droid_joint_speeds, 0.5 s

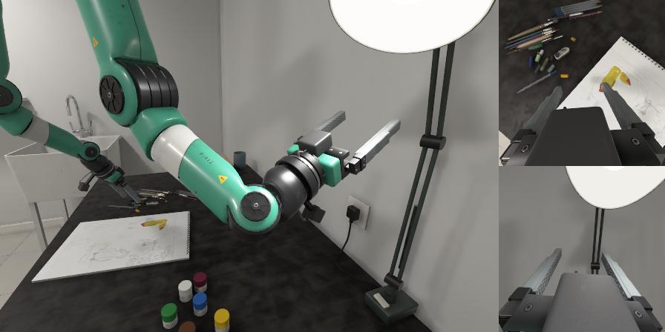R joints 89 10 51 -55 81 56, 201 -573 466, 82 -40 42, -41 -91 -5, 80. L joints 0 -15 67 0 -24 0, 238 200 112, 48 0 -88, 0 -100 0, 80. Torso joints 551. Base. Camera -218 -597 512, 82 47 -32, 50 -87 1

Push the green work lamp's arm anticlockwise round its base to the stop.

done
